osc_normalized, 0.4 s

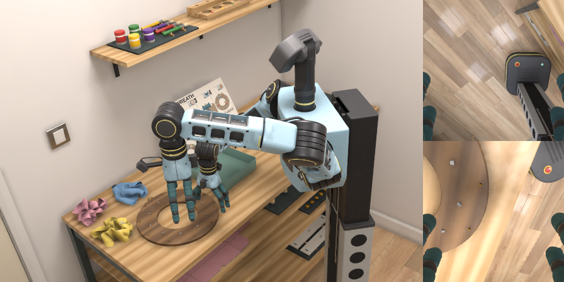R 381 -89 137, 6 9 -99, -84 54 0, 105, tips 19 -61 131, 19 61 131, -19 61 131, -19 -61 131. L 452 358 524, 0 0 -100, 0 -100 0, 112, tips 19 66 131, 19 -66 131, -19 -66 131, -19 66 131. Base. Camera 396 1271 1242, -3 -85 -53, -99 10 -10

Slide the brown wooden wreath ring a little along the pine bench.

[0.109, -0.302, -0.134, -0.091, 0.054, 0.135, -0.59, 0.000, 0.022, 0.001, 0.000, -0.031, -0.001, 0.000, -0.031, -0.001, 0.000, 0.029, -0.001, 0.001, -0.004, 0.001, 0.000, 0.000, 0.000, -1.00, 0.000, 0.000, 0.000, 0.000, 0.000, 0.000, 0.000, 0.000, 0.000, 0.000, 0.000, 0.000, 0.000, 0.000, 0.000]
